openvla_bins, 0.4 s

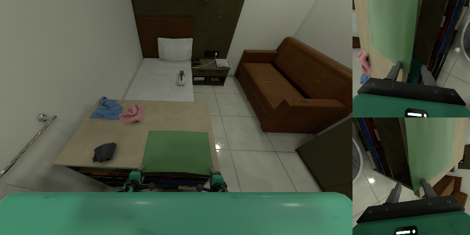R 195 323 658, 3 -4 100, 4 -100 -4, 56. L -193 313 667, 4 -4 100, -3 100 5, 56. Base. Head 0 50. Camera 1506, 0 -64 -77

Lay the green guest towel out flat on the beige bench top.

129 116 128 131 128 128 106 129 114 130 130 127 129 107 128 128 128 128 128
